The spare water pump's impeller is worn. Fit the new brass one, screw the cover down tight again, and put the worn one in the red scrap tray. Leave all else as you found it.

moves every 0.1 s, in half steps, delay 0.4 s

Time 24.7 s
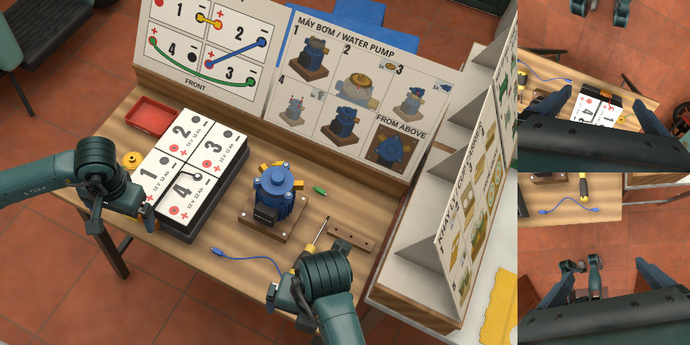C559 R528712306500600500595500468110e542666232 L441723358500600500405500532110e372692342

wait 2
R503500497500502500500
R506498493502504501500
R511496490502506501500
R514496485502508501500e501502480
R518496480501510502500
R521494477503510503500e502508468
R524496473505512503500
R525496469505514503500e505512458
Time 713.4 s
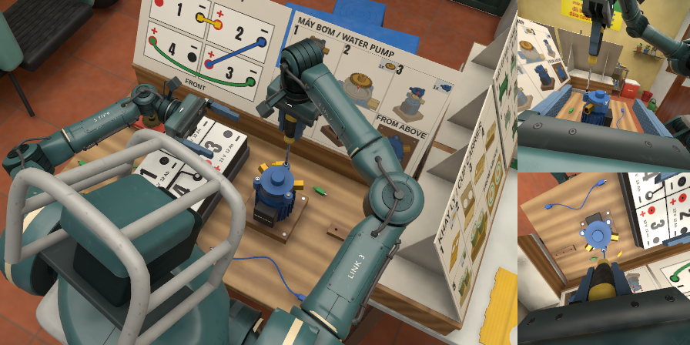C559 R526716408500600499422500563029e561675344 L490730415588500453453499412110e383733394

R499510502498560499500
R501510502498560501500
R500510500500558500500
R500508500500558500500
R500510500500560500500
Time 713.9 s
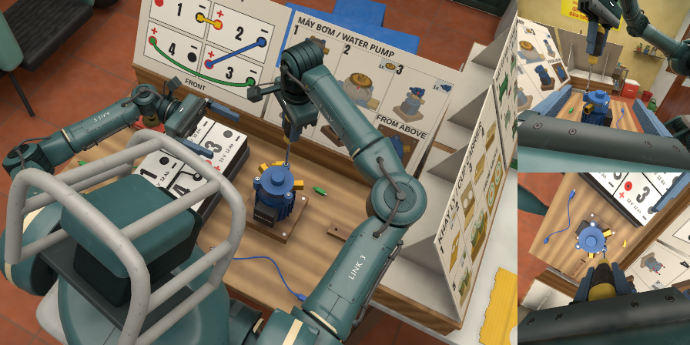C559 R526716408499600500467499594029e562674343 L490730415588500453453499412110e383733394

R502504501499546502500
R502500501499518502500
R499498502498498499500
R499498502498492499500
R500496500500492500500
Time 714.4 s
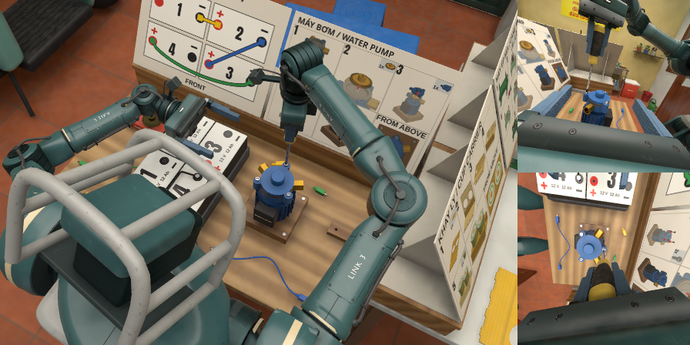C559 R526716408499600501519499598029e562673342 L490730415588500453453499412110e383733394

hold
R501494498
R500494500
hold
R500498500
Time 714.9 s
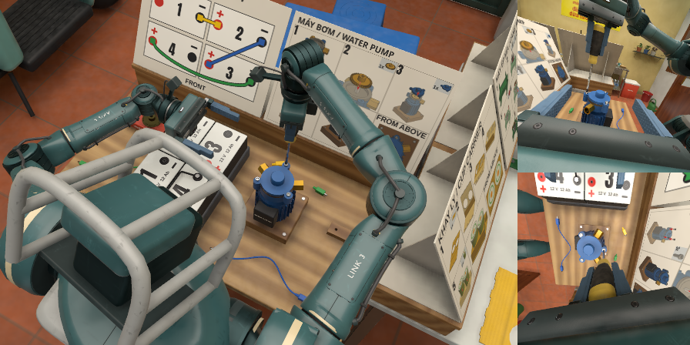C559 R526716408499600500518500598029e562672342 L490730415588500453453499412110e383733395

hold
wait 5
R500500500500480500500
R500500500500446500500
R500500500500422500500
R500500500500416500500
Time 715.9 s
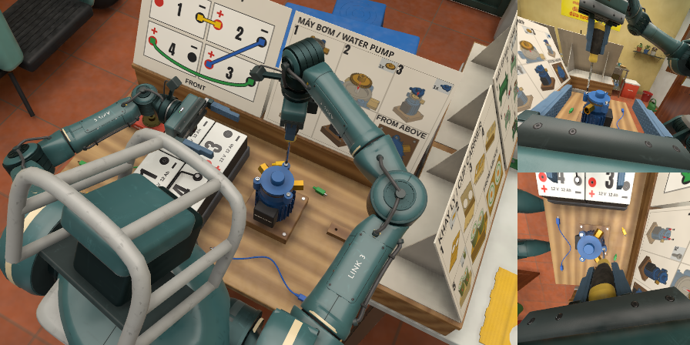C559 R526715408499600500518500598029e562672342 L490730415588500453453499412110e383733394

R500500500500414500500
R499500498501414498500
R498500499501414498500
R500498500500412500500
R501498498500412500500
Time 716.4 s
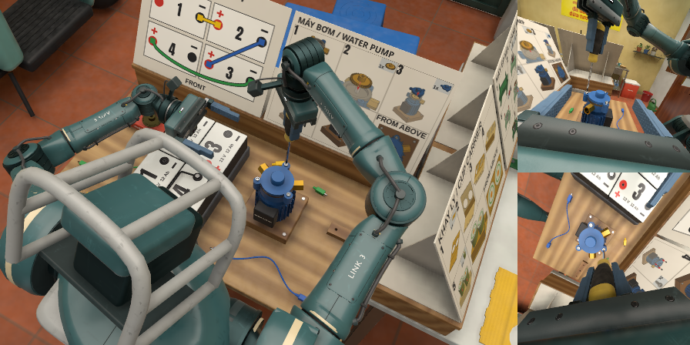C559 R526715408499600499462500592029e562673343 L490730415588500453453499412110e383733394

R501500498500412500500
R500500500500414500500
R499500504498414499500
R499500502498414499500
R501500498500412500500
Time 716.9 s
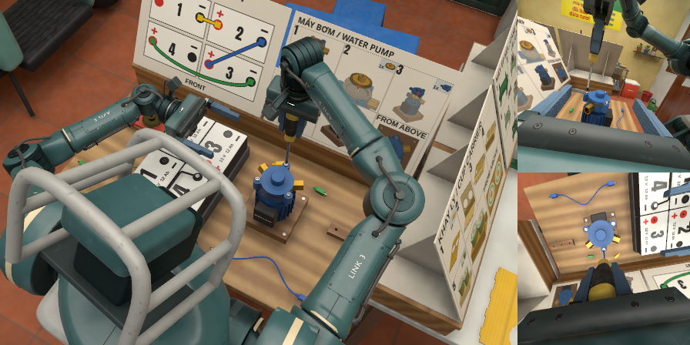C559 R526715408500600499407500537029e562675344 L490730415588500453453499412110e383733394

R503500497502412501500
R500500500500414500500
R498500501498414499500
R500500500500412500500
R502500501500412500500
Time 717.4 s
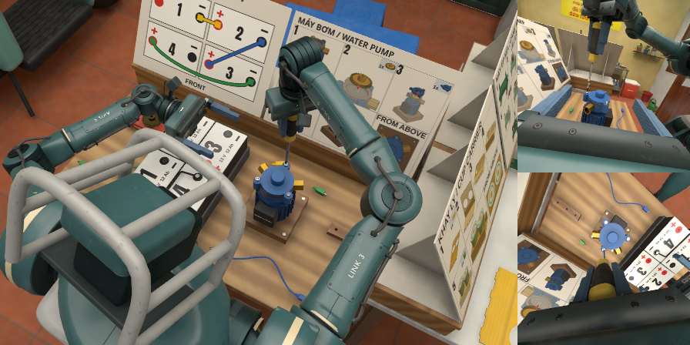C559 R526715408501600499409501458029e561677344 L490730415588500453453499412110e383733394

R502498501500414500500e501492498
R498498499500434500500e499482496
R500498500500466500500
R500500500500490500500
hold
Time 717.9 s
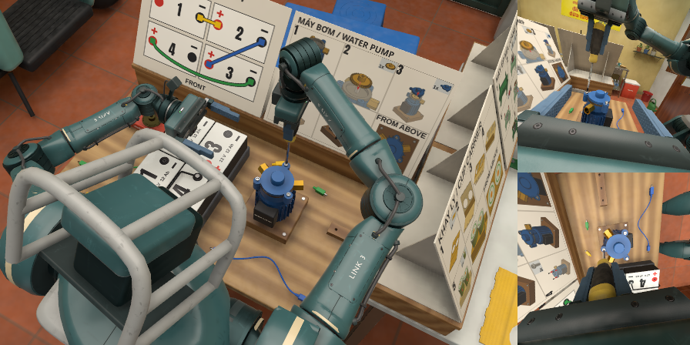C559 R526715408502600500467500406029e562678344 L490730415588500453453499412110e383733394

hold
hold
R500502500
R500504500
R500504500
R500504500
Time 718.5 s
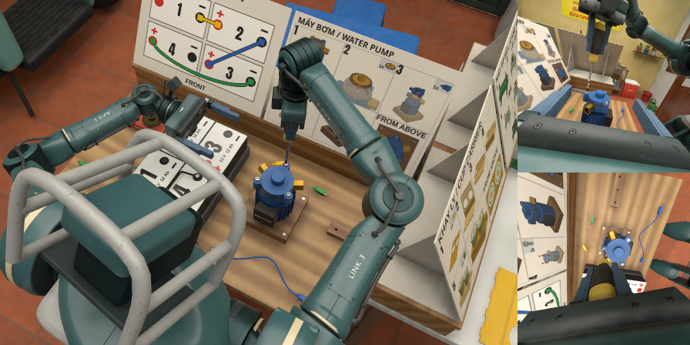C559 R526715408502600500489501401029e561676344 L490730415588500453453499412110e383733395

R500506500
R500506500
R500506500
hold
hold
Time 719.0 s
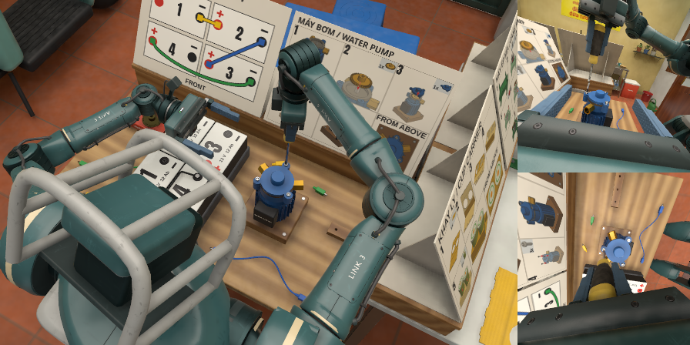C559 R526716408502600500489501401029e562676344 L490730415588500453453499412110e383733395

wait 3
R500508500
R500514500
R500516500
R500516500
R501518502498512501500
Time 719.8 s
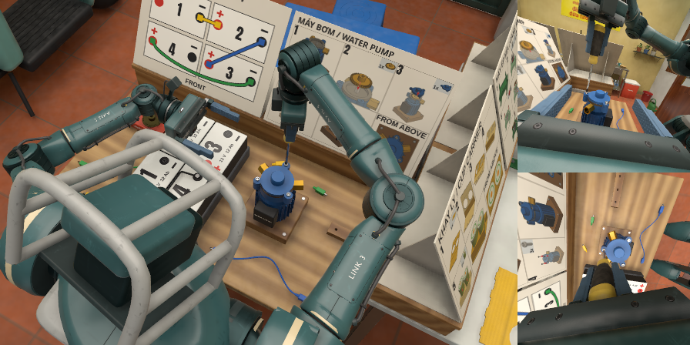C559 R526716408502600501489501401029e562677344 L490730415588500453453499412110e383733395

R501520502498534501500
R498520499500550500500
R498520499500554500500
R501520502498554501500
R501520502498556501500
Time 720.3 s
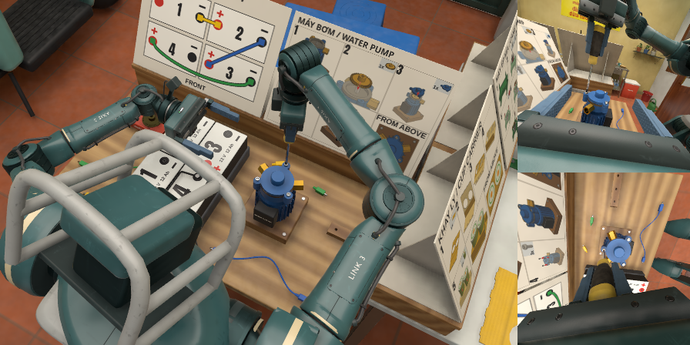C559 R526716408502600500478501402029e562677344 L490730415588500453453499412110e383733395

R502520499499556502500
R500520500500554500500
R501520502498554501500
R502520501498556501500
R501520498500556500500
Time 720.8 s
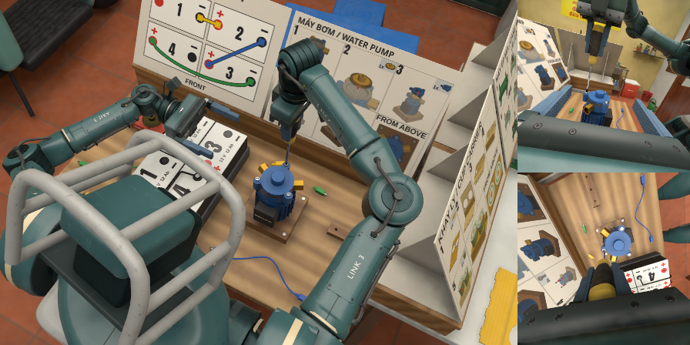C559 R526716408502600500438501421029e561676344 L490730415588500453453499412110e383733395

R501522498500554500500
R502520501498554501500
R502522501498556501500
R502520501498556501500
R500520500498556499500
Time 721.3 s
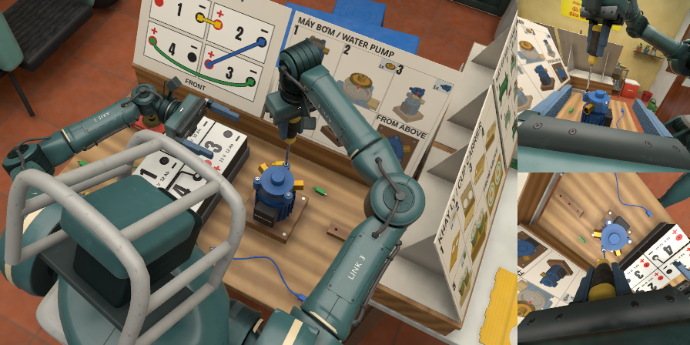C559 R526716407501600500406501465029e562675343 L490730415588500453453499412110e383733395

R500522500498554499500
R500522500498554499500
R501520502498556501500
R501520502498556501500
R502522501498556501500
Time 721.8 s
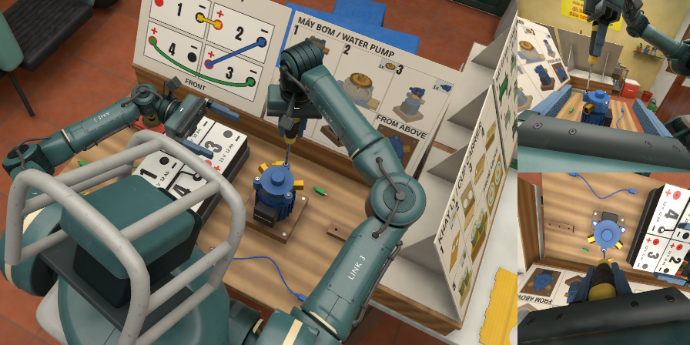C559 R526716407501600500401501514029e562674343 L490730415588500453453499412110e383733395

R499520502498556499500
R502520501498554501500
R502522501498554501500
R501522498500554500500
R500522500498556499500
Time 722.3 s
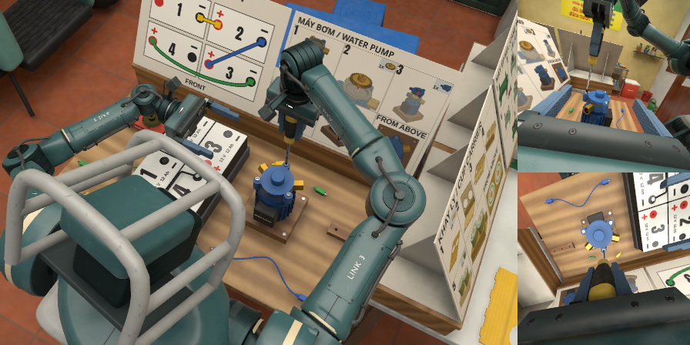C559 R526716407500600500418500557029e562673343 L490730415588500453453499412110e383733395

R502522501498556501500
R502520501498556501500
R502520501498556501500
R502522501498554501500
R502522501498554501500
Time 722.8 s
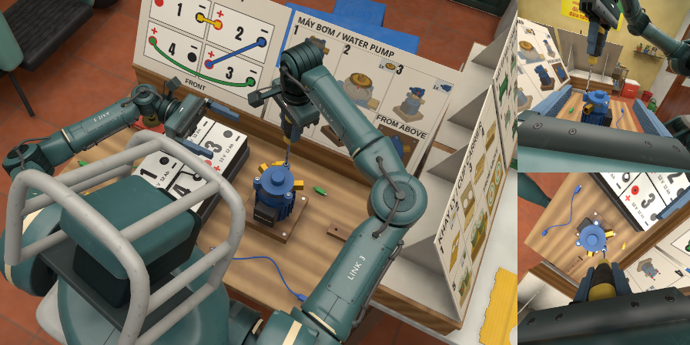C559 R526716407499600500455499589029e562672342 L490730415588500453453499412110e383733395

R500522500498556499500
R500514500498542499500
R504504501498516501500
R504498501498498501500
R502498501498492499500
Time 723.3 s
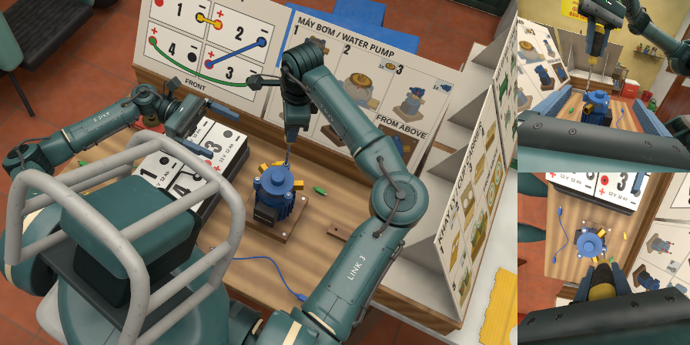C559 R526716407499600501508499600029e562671341 L490730415588500453453499412110e383733395

R498496499499492498500
hold
R501494498
R500496500
R500496500
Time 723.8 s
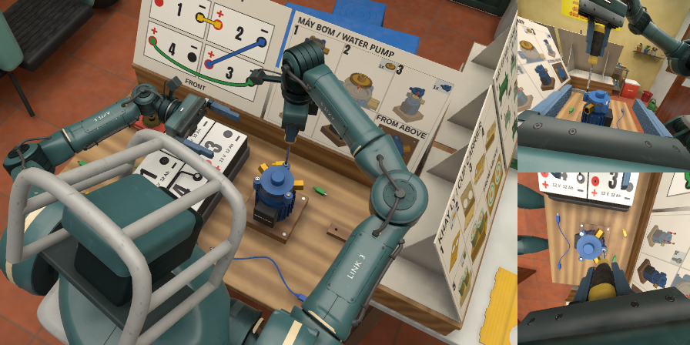C559 R526716408499600500511500599029e562671342 L490730415588500453453499412110e382733395

hold
hold
hold
hold
hold
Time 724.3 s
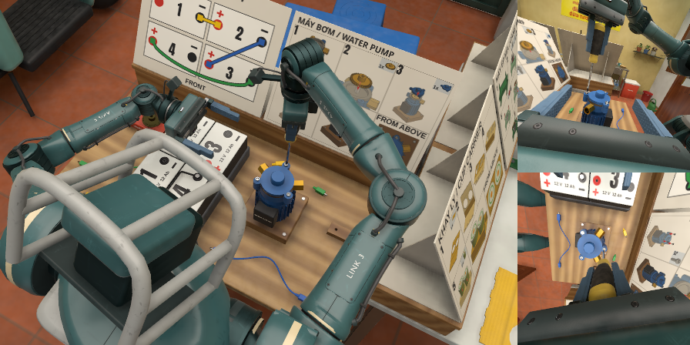C559 R526715408499600500511500599029e561670342 L490730415588500453453499412110e383733395

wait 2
R500500500500480500500
R500500500500446500500
R500500500500422500500
R501498498500414500500
R501500498500414500500
R500500500500414500500
R500500500500414500500
R502500501500414500500
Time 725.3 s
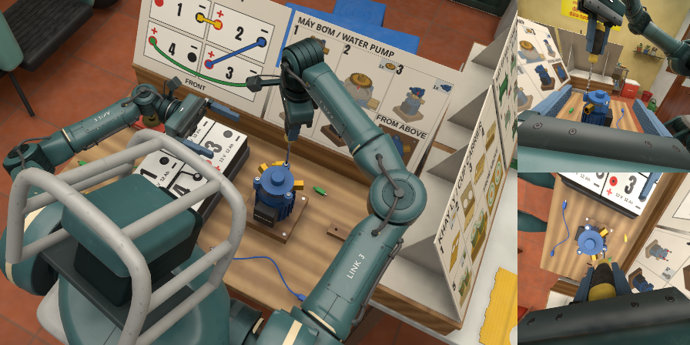C559 R526715408499600500477500597029e561671342 L490730415588500453453499412110e383733395

R501500498500414500500
R500500500500414500500
R500500500500412500500
R500500500500412500500
R500500500500414500500
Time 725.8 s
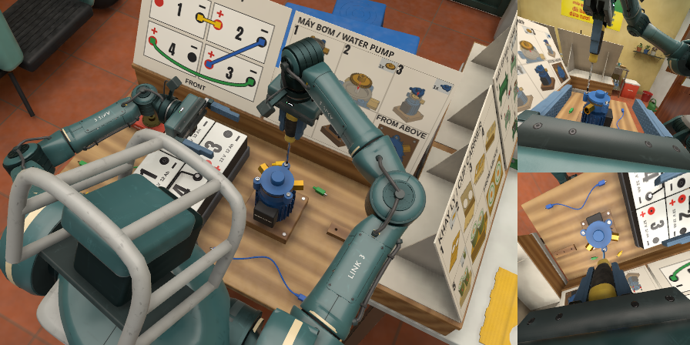C559 R526715408500600499414500552029e562673343 L490730415588500453453499412110e383733395

R500500500500414500500
R500500500500412500500
R500498500500412500500
R498498499501412498500
R498500499501414498500
